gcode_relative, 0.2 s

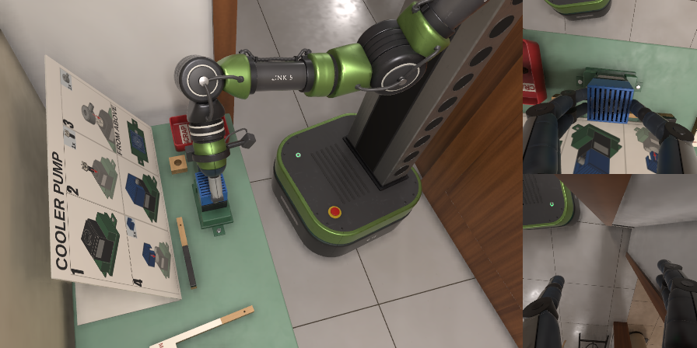R 453 -357 714, 0 0 -100, 100 0 0, 126, tips 0 -75 146, 12 74 147, -12 74 147. L 628 162 875, 0 1 -100, 20 98 1, 52, tips 0 34 144, 12 -35 147, -12 -35 146. Camera 780 554 1624, -29 -42 -86, -89 45 8

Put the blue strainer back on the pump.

T2 G91 G1 X0.0 Y0.3 Z-2.8 A0.0 B0.0 C0.0 S37.2
